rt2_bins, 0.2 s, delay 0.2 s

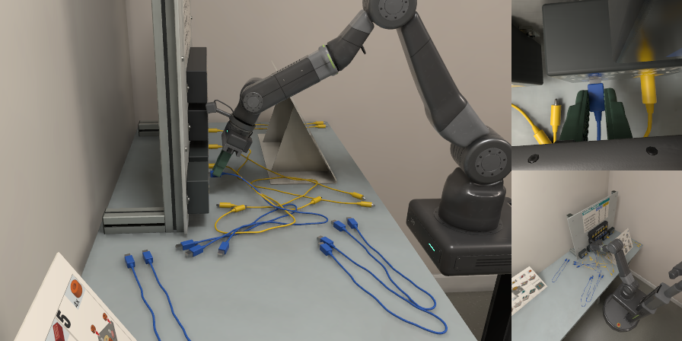R 696 -130 80, 44 0 -90, 0 -100 0, 15. Base. Camera 713 1087 613, -9 -91 -40, -100 9 2

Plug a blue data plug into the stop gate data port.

0 126 128 128 128 128 128 254 128 128 128
